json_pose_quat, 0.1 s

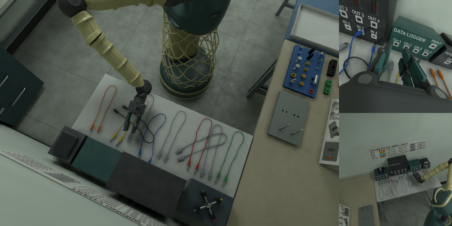R 654 -661 92, 73 -59 -34, -63 -77 0, 29. Base. Camera 983 -580 1175, -30 13 -95, 34 94 2
{"arm": {"position": [0.654, -0.661, 0.092], "rotation": [0.192, 0.771, -0.276, 0.541], "gripper": 0.029}, "base": [0.000, 0.000, 0.000]}

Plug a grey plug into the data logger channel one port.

{"arm": {"position": [0.657, -0.667, 0.079], "rotation": [0.193, 0.771, -0.277, 0.540]}}
